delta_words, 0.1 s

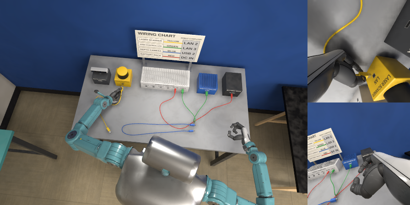R 452 1253 374, -74 50 44, 49 -4 87, 8, tips 18 30 106, 18 64 108, 7 43 74. L -224 1394 700, 59 7 81, -1 -99 10, 2, tips 15 -34 124, 17 -57 126, 7 -45 63. Base. Camera 1434, 1 92 40, 100 -1 0

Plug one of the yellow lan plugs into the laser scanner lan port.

R open 1t500500500i500500500m500500500 L away 4 tipaway 0 close 2t501487496i502516494m500500500 B500500500
